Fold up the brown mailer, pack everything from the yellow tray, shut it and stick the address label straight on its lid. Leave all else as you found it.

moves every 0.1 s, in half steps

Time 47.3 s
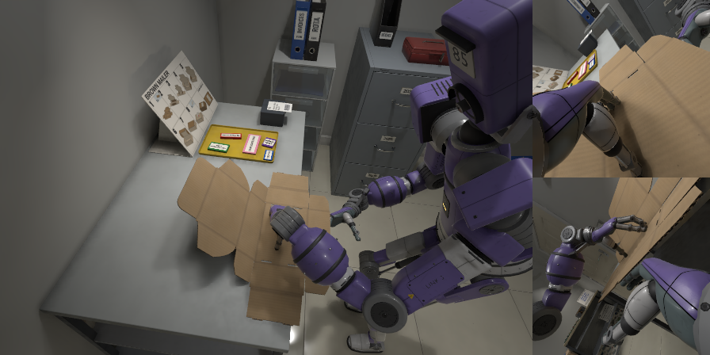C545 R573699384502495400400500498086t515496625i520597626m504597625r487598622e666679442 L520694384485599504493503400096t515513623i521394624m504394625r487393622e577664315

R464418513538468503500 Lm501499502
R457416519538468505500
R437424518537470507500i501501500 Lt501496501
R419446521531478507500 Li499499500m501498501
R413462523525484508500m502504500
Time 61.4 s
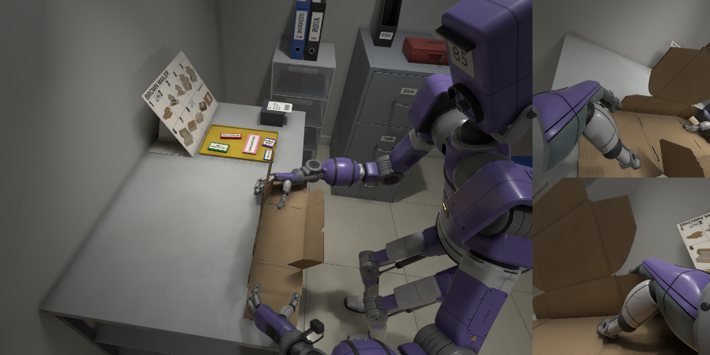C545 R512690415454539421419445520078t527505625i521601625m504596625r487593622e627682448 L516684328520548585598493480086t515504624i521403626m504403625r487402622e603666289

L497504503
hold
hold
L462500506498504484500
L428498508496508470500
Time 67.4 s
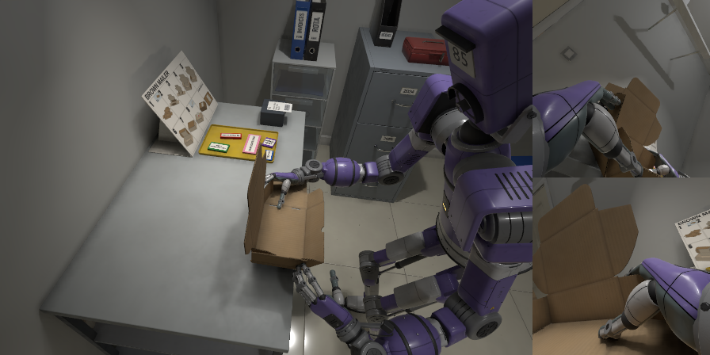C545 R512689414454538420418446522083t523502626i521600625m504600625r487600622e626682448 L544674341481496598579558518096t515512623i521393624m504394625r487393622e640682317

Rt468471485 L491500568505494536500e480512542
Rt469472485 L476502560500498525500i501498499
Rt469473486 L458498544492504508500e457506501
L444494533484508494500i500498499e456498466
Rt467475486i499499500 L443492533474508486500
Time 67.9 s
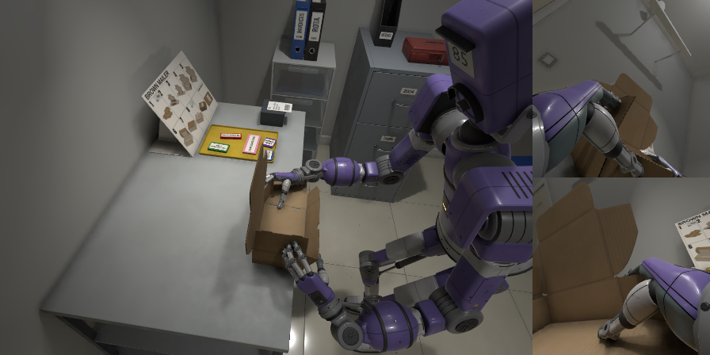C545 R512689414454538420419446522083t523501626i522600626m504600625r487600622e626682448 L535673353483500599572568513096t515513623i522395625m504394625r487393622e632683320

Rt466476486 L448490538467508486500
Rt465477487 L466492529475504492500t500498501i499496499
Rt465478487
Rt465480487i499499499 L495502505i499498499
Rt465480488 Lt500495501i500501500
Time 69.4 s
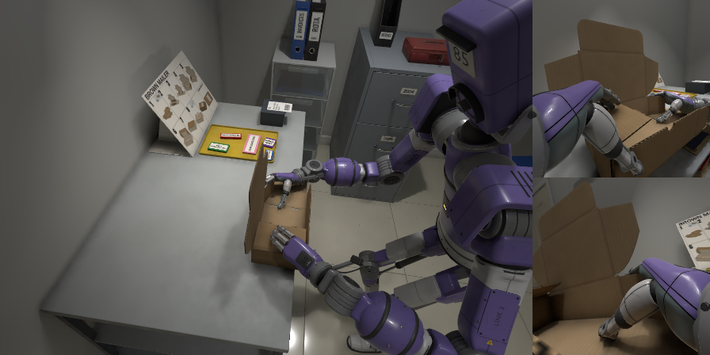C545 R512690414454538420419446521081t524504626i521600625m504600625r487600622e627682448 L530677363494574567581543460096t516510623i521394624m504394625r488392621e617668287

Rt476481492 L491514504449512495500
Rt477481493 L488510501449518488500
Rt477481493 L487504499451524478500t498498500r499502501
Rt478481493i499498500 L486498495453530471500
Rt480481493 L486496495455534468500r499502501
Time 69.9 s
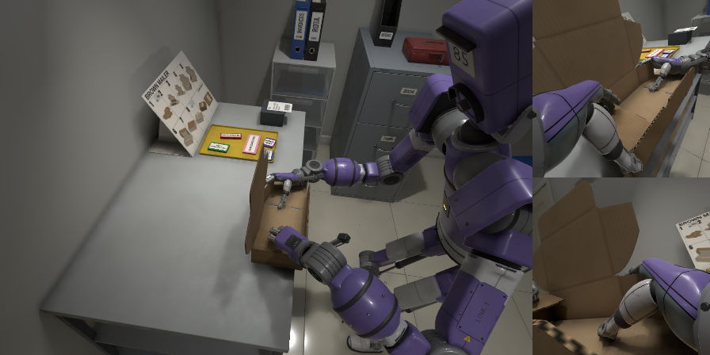C545 R512690414453539420419445521081t525503625i521599625m504600625r487600622e627682448 L528679361516594530574509433096t516509623i521394624m504394625r488392621e595658285

R502526499t481480494 L490500492462540481500
Rt482480494i499499501 L493510487471550501500
Rt483480494 L495520483481556515500t497497501r499503501
Rt485480494 L497524480488558524500t500503500
Rt486480494 L497524480494558526500t501505500r499504501
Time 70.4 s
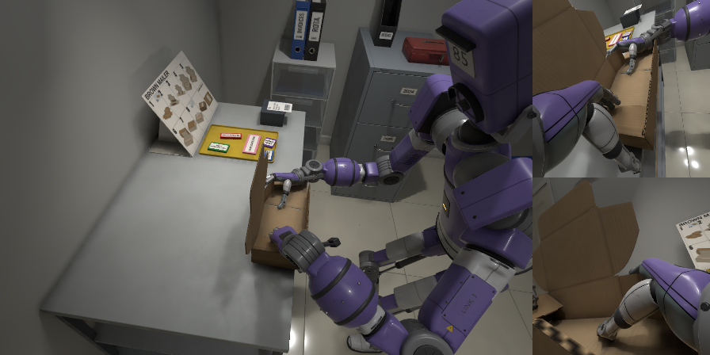C545 R512690414453539421419445521082t526503625i520600626m504600625r487600622e627682448 L527681356512599502538497407096t514509623i521394624m504394625r487391621e583652288

Rt487480494i500498500 L495526481496558526500r500504501
L495526481498558525500
Rt487481495 L493522481500558525500r501504501
Rt486481495 L493512498501548520500
L492502518499536513500r501503501
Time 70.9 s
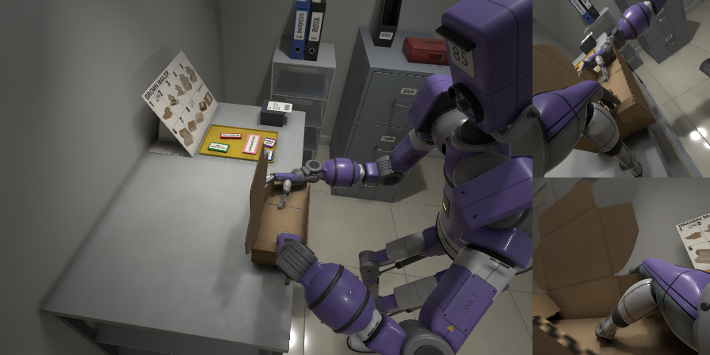C545 R512690415453539421419445521082t528502625i521599625m504600625r487600622e626682448 L525685353491600502492501400096t515512623i521393624m504393625r487396622e583652287

L496498524500522506500i500501501r501501501
Lr501498500
Ri501499500 Lm501501501r500497499
Ri501500500
Lt501498501i500499500m500498500r500502499
Rt486481495 Lt502489502r500510502
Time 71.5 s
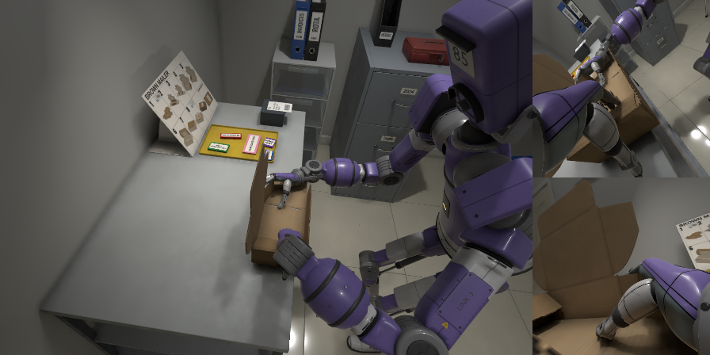C545 R512690415453539421419445521082t527502625i522599625m504600625r487600622e626682448 L525685355489599502485501401096t515512623i521393624m504393626r488394622e581652289

Lt503481504r499515503
L496502501t504468504m500511501r496515502
Lt502479503m500515501r495515501
Ri499500501 Lt501486501i501509503m499515501r496515501
Rt486481495 Lt501488499i502514504m499514500r497515500
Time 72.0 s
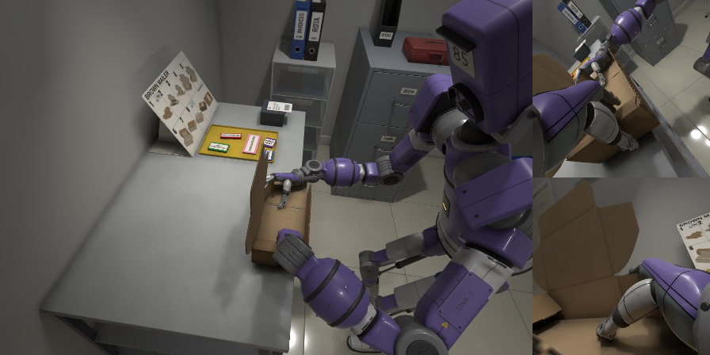C545 R512690414453539421419445521083t527502625i521601625m504600625r487600622e626682448 L525685355489599502485501401066t519482628i521396625m504405626r482412624e581652290

Lt501488498i503515504m498514499r499515499
Li502515502m498514498
Ri500497500 Lt501493498i500515502m499514498r501509499
Lt501494498i499515501m501514497
Ri500499499 Lt500493498i499515500m502513496r500506499
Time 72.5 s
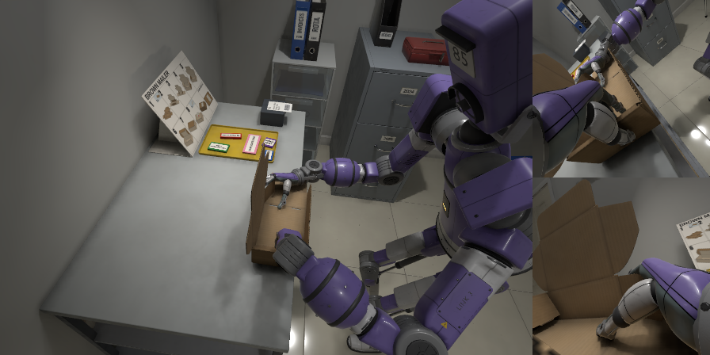C545 R512690414453539421419445520082t527502625i521598626m504600625r487600622e626682448 L525685355489599502485501401032t520469626i524419629m502424624r481426623e581652290

Ri500500499 Lt499492498i499514500m503513496r500507499
Lt498491497m503513495
Lt497490496m502512495
Ri500501500 L499500502t497489496m501511495
L499498502t496486495i500504499
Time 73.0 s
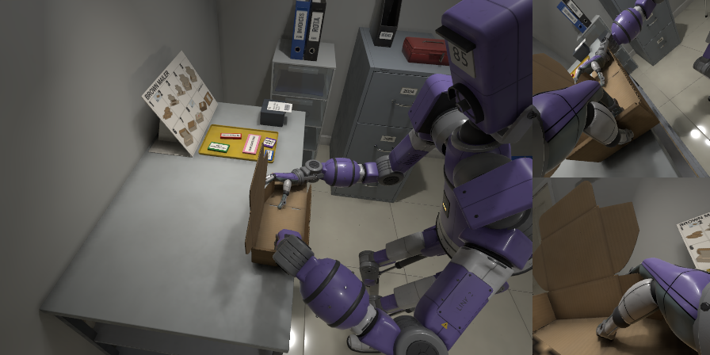C545 R512690414454539420419445520082t527503625i521599625m504600625r487600622e626682448 L525685355490599502485500401018t519467625i523432629m505436620r481433622e581652290

hold
hold
Lt495496499
Lt494494499
Lt498492497i498519495m499494504r506508499
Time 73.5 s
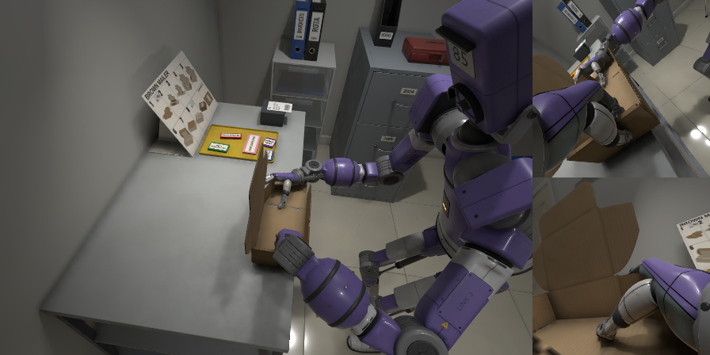C545 R512690414454539421419445520082t527503625i521600625m504600625r487600622e626682448 L525685355490599502485501401017t515468625i523434628m506437620r481433622e581652290

Lt502478492i497525492m499495504r506510499
Rt486481495i500500501 Lt505467484i497529489m499499503
Rt486481495 Lt505464483i497529489m499505499r502505498
Lr501506498
Rt486481495 Lm500503499
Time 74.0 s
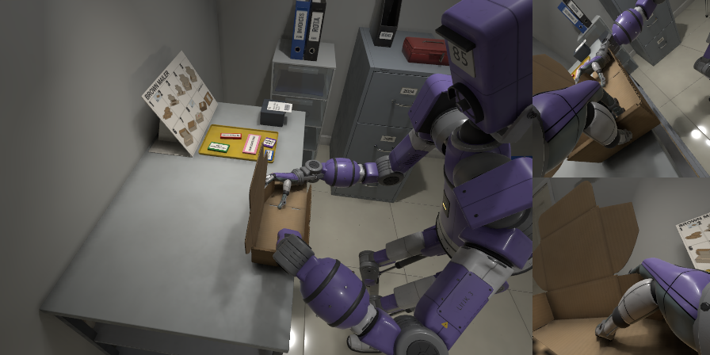C545 R512690415453539421419445521084t528502625i521601626m504600625r487600622e626682448 L525685355489599502485501401015t517467625i524437628m504437623r487439622e581652290

Ri500498500 L499502502m500501500r501505498
Lt504466484
hold
L500498500
L500494500t504465483r500503499
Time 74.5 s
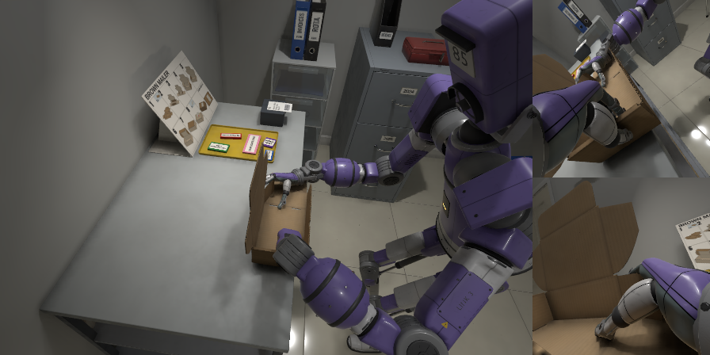C545 R512690415453539421419445521083t529501625i521599625m504600625r487600622e626682447 L525684355489599502485501401014t518467625i525438628m504437623r487440622e581652290

L500492500
L498494501
hold
hold
L498500501
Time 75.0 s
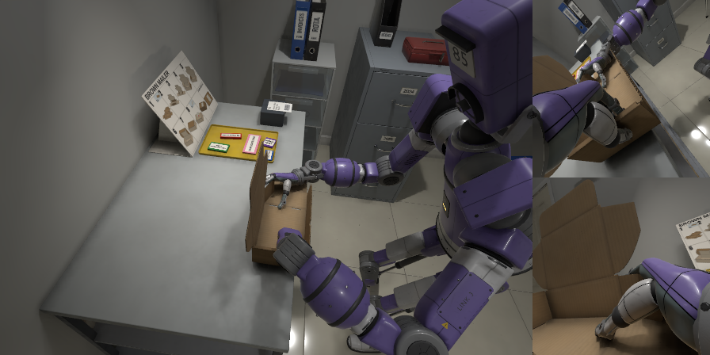C545 R512690415453539421419445521083t528502625i521599625m504600625r487600622e626682448 L525683355489599502485501401013t518466624i525438628m504437623r487439622e581651289

Lt502482494i497514496r500502499
Ri500501500 Lt500501500i500499500r500499500
Lt500501500m500499500
Lt500501500i500498500m500498500r500498500
Lt500501499i500499499m500497500r500497500
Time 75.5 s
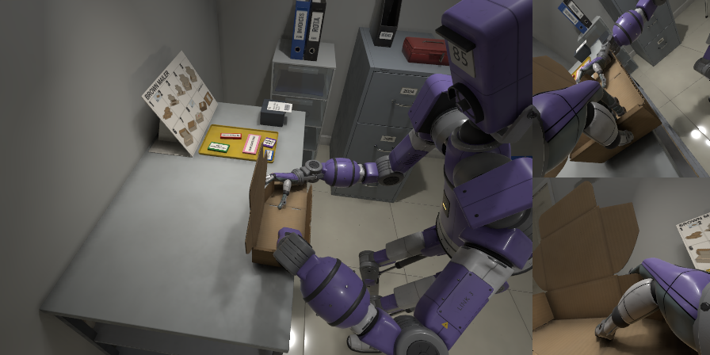C545 R512690415453539421419445521084t529501625i521601625m504600625r487600622e626682448 L525683355489599502485501401020t518470625i525434628m504436623r487437622e581651289

Ri500499500 Lt500501499i500499499m500496500r500497500
Lt499507499i499493497m500490501r500492500
Ri500499500 Lt498511500i498488497m500488502r500491500
Ri500499500 Lt497509500i497491497
Lt498504500i497496497m500497501
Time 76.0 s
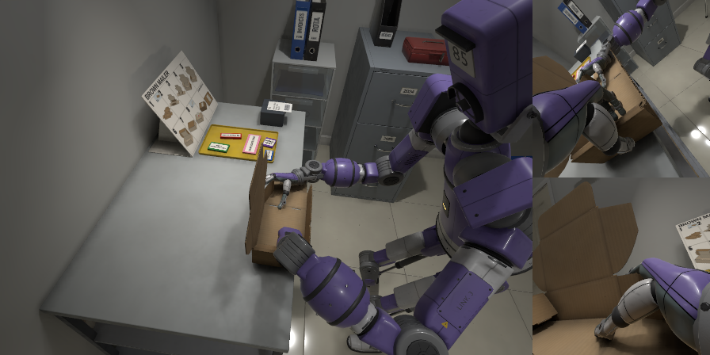C545 R512690415453539421419445521084t529501625i521600625m504600625r487600622e626682447 L525683355490599502485501401042t516480624i523422625m504423625r487427622e581651289

L498502499t499500500i496501498m500501501
Lt500499500i497503499
Li499504501
Li501504502
Li501504502
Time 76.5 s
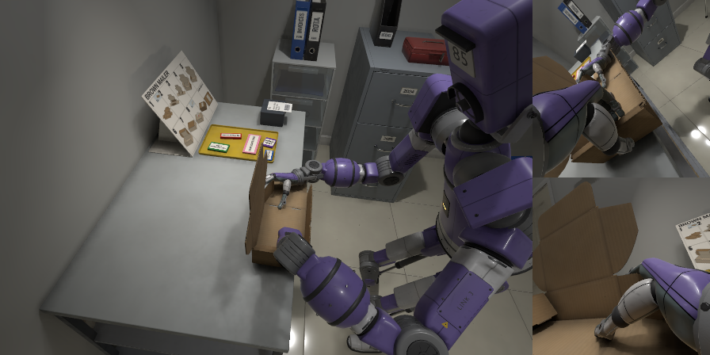C545 R512690415453539421419445521084t529501625i521599625m504600625r487600622e626682447 L525683355489599502485501401040t515479624i520425625m504424626r487427622e581651289

Li501504501
Li501504501m500501500
Lm500502500
Lm500503500
hold
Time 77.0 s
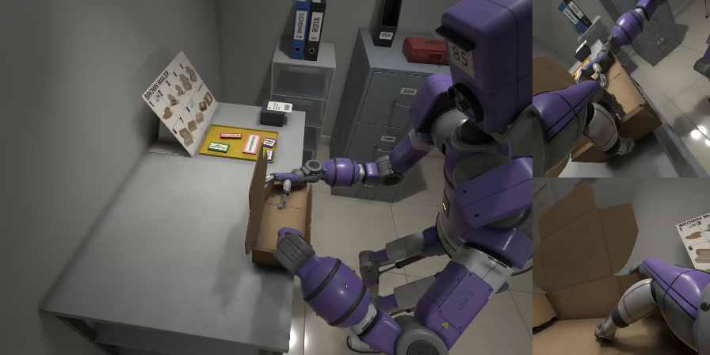C545 R512690415453539421419445521084t529501625i521599625m504600625r487600622e626682447 L525683355489599502485501401037t515479624i521427626m504427625r487427622e581651289

Lt500501500i500501499m500500499r500499500
Ri500500501 L490506501502500514500t500502500i500499499m500497500r500497500
L482510503505500534500
L476514502506500548500t500502500i500499499
L473516501507500552500
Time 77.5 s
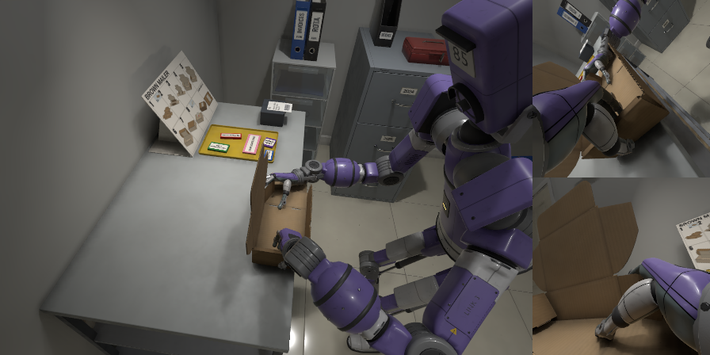C545 R512690415453539421419445521084t528501625i521601626m504600625r487600622e626682448 L521685355465594506485500401042t515481624i521425625m504424625r487424622e586653286

L473518501507498552500
Ri500498500 L475516500507498552500i500501500
L476516502507500552500
Rt485482495i501499499 L473518501505500552500
L478522502504500538500
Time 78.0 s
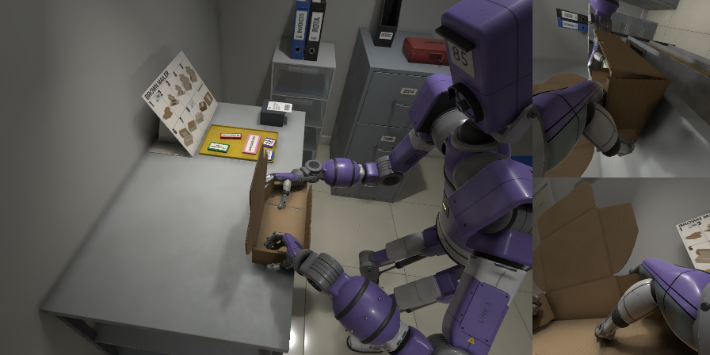C545 R512690415453539421419445521083t529501625i521598625m504600625r487600622e626682447 L513688356428569510486500401043t515482624i521424625m504424625r487424622e599658283

L486524504
L495526503i500502501
Ri499500500 L498530501
Rt485482495 L499522498i500502500
Ri499500500 L498506494
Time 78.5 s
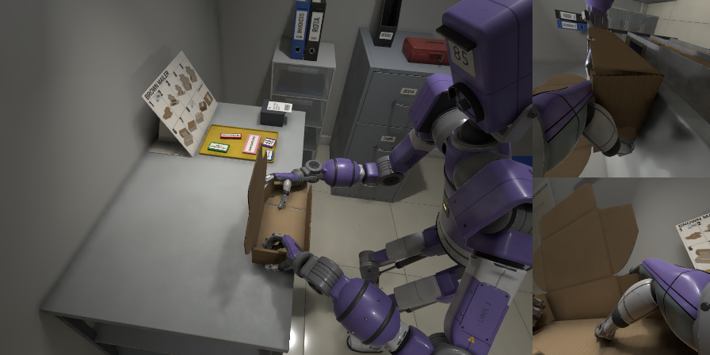C545 R512690415453539421420444521084t529501625i521599625m504600625r487600622e626682447 L512690357426567511486500401042t515482624i521424626m504424625r487424622e600660283

L497502495
L497502495
Ri500500501 Li499503500
hold
hold
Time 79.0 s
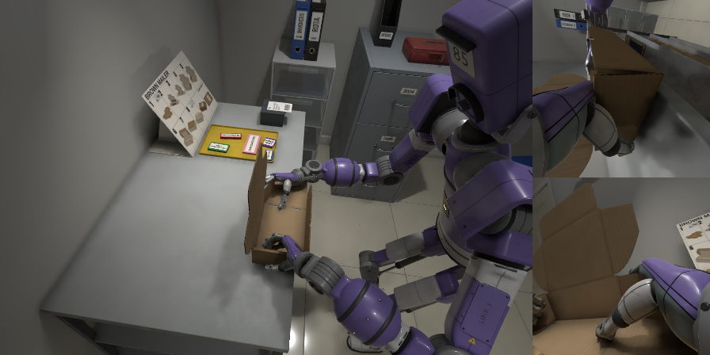C545 R512690414453539420419445521084t528501625i521600625m504600625r487600622e626682448 L512689356425566510487500401043t515482624i521424626m504424625r487424622e601659283

hold
Lt501492501i500509500m500508500r500508500
Ri501499500 Lt501486501i501506501m499508501r499509500
L498506499t501485501m500513496r500513497
Lt501487499m500513495r500513496
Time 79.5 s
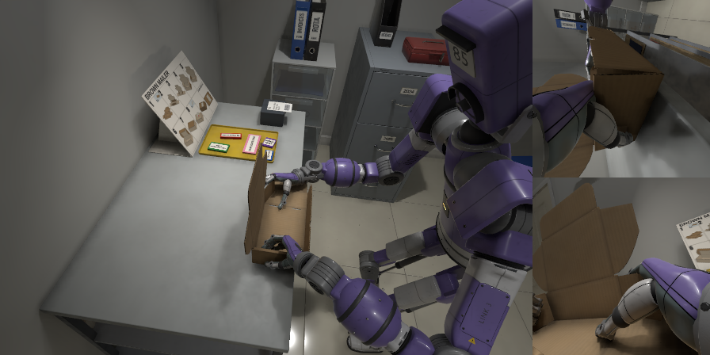C545 R512690414453539421419445521083t528501625i522600625m504600625r487600622e626682448 L512689356425566510486500401022t516468625i522429627m504434624r487436620e601660283

Ri500499500 Li500503500m501513495r501513495
Lt500494499i500504500m501513494r501512494
Lt500489498i500504500r502512494
Lt501483496i500505500r502512494
Lt501479494r502512494
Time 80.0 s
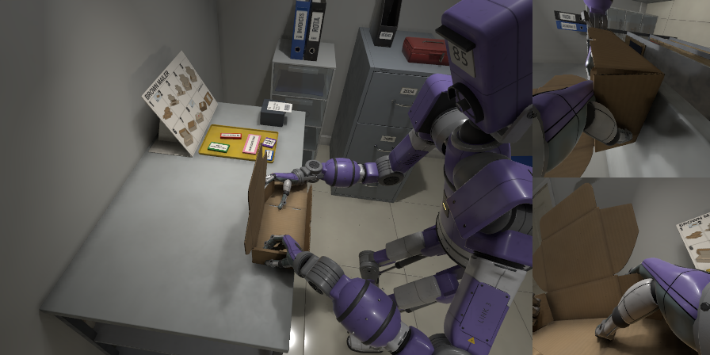C545 R512690414453539421419445521083t528501625i522599625m504600625r487600622e626682448 L512689357425566511485500401018t517467626i522431627m504437623r487442618e600659283

Ri499500500 Lt500479494i500505500
hold
hold
L497514497
L497524497
L497532495t497492497
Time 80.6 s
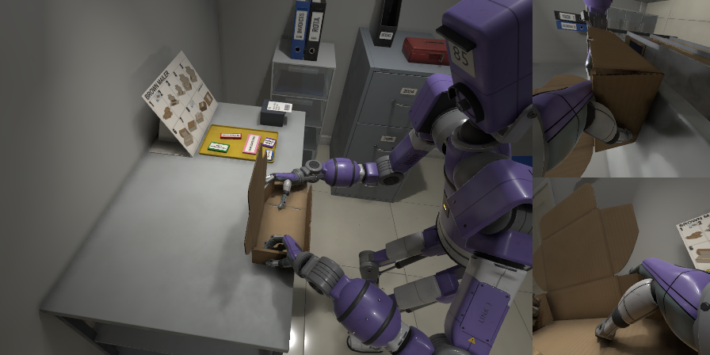C545 R512690414453539421419445521084t528501625i521599625m504600625r487600622e626682448 L512689357425565511486500401017t516467626i522432628m504437623r487442618e601660283

L497536495t496492496
L496538493t496492496
Lt497488495
Lt498481494
Ri501500500 Lt499475492
hold
Lt497491499
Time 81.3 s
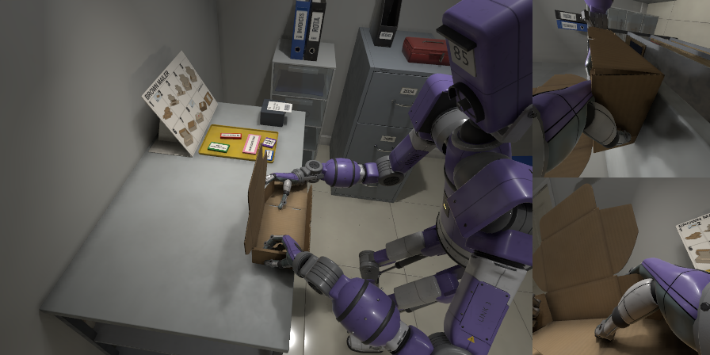C545 R512690415453538421420444521084t528501625i521600625m504600625r487600622e626682447 L512690357426566511486500401018t514468625i522433628m504438622r487443617e600660283

L498532492t497486497
L498524492t498480495
L500512492t500474492
L500502492t500472491
Ri499500501 L498494492t500472490
